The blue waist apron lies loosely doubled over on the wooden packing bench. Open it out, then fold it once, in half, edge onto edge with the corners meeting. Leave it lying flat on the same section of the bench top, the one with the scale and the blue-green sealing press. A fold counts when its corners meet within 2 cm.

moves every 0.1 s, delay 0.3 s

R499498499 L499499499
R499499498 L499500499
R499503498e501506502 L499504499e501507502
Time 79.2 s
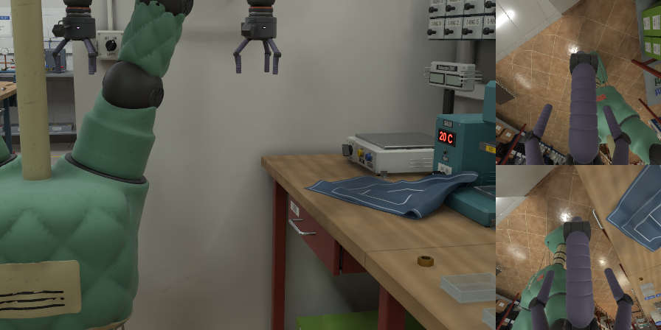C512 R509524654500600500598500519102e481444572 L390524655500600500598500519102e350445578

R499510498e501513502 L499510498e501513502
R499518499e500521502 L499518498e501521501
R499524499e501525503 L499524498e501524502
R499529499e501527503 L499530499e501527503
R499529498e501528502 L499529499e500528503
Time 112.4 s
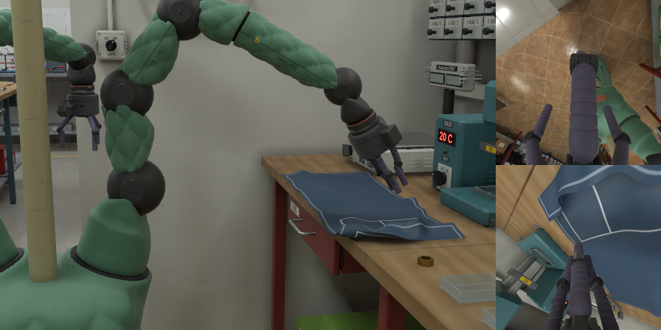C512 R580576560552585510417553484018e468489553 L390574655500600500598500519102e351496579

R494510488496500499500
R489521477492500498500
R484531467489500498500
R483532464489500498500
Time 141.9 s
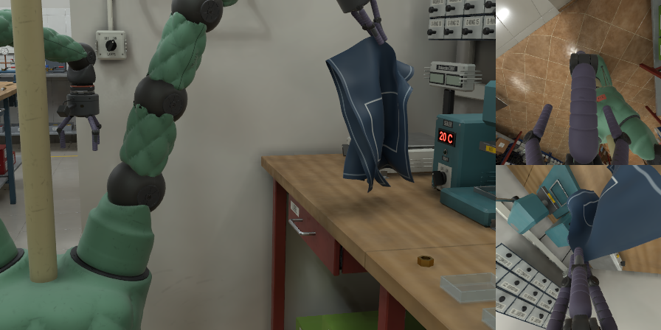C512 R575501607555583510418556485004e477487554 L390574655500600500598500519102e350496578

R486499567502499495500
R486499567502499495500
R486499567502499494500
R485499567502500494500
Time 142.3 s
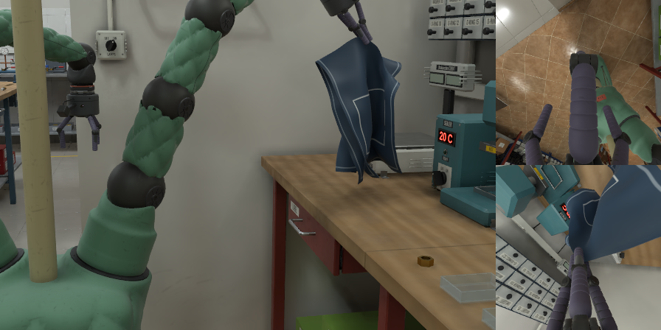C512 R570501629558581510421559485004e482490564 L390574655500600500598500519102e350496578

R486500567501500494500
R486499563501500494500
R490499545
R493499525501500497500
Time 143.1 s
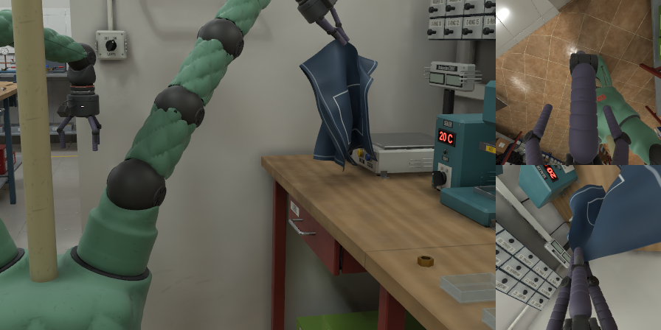C512 R564502663566574512427567486004e485502591 L390574655500600500598500519102e350496578

R500501494500500501500
R504507476499500505500
R508514455498500509500
R511520438498500512500
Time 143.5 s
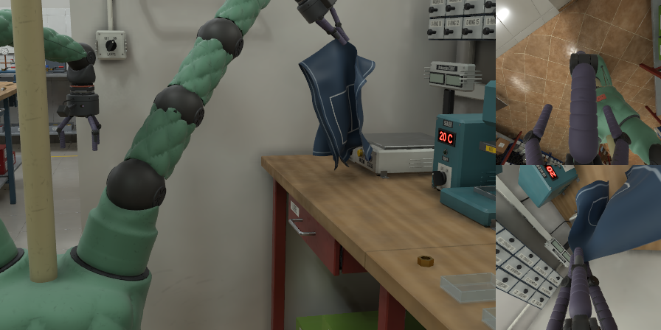C512 R564502663566574512427567486004e485502591 L390574655500600500598500519102e350496578

R511524432498500512500
R510526432499500510500
R510527433499500507500
R510528434
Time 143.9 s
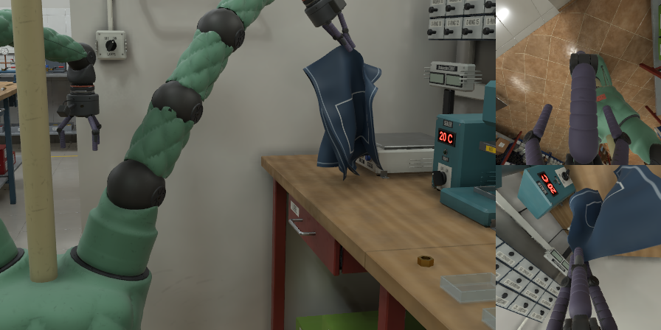C512 R567508647558581511420559485004e485495576 L390574654500600500598500519102e350496578

R510529434
R509533435
R509536437
R509540440
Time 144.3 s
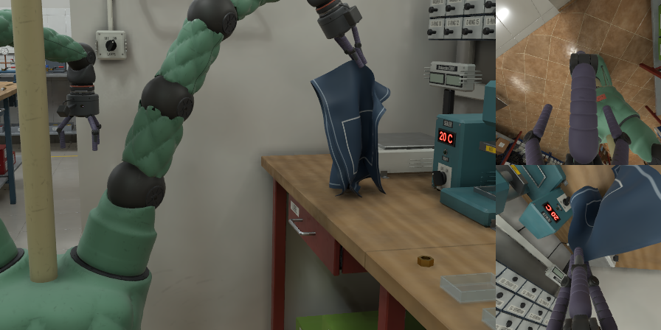C512 R571518626553584511417554484004e480489559 L390574655500600500598500519102e350496578

R509542443
R509545445
R508548447
R507550448
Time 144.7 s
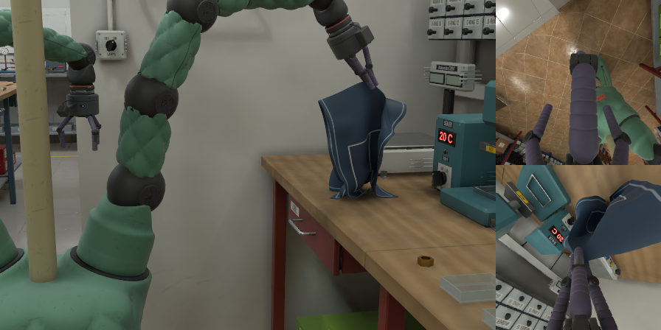C512 R575530607552584511417554484004e471486550 L390574655500600500598500519102e351496578

R507552450e493496502
R507553452
R508555454
R507556455
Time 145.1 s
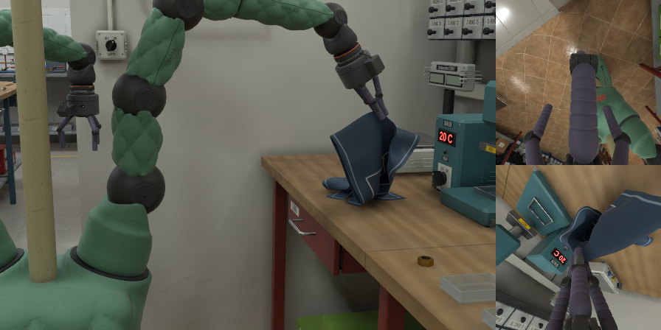C512 R578547591552584511417554484004e466485549 L390574655500600500598500519102e351496579

R506553459
R504537470
R502519483
hold
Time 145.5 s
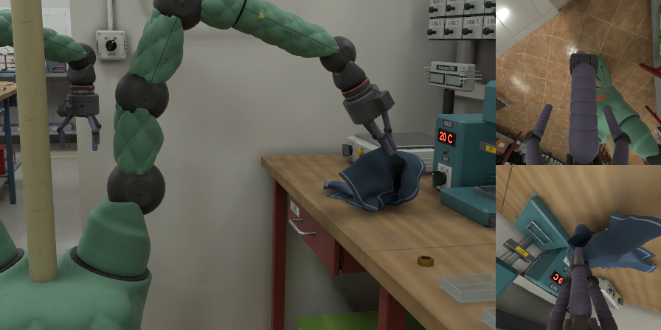C512 R580565577552585511417553484004e468485552 L390574655500600500598500519102e351496578

hold
hold
hold
R502513484
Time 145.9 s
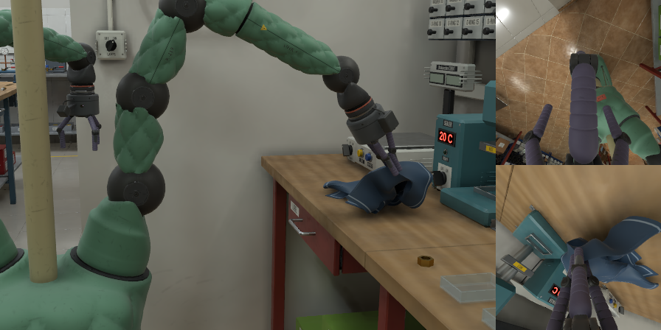C512 R581570573553584510417554484004e469486552 L390574655500600500598500519102e350496578

R505528469
R507539455
R509540448
R509536443
R509530443
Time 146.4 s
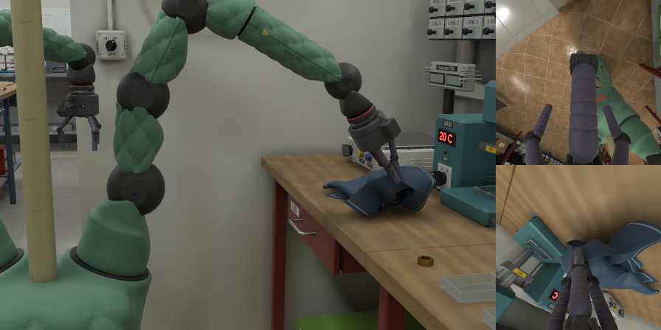C512 R583577566552585511417553484004e472487553 L390574655500600500598500519102e351496578

R507520457
R504510475499500500500
hold
R499499497
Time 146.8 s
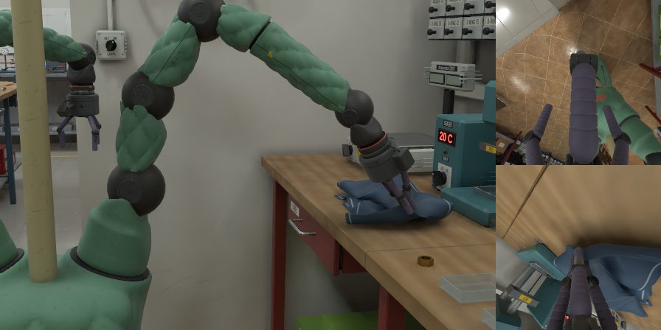C512 R586588550552585511417553485004e480491553 L390574655500600500598500519102e350496578

hold
hold
hold
R500499495500500500523
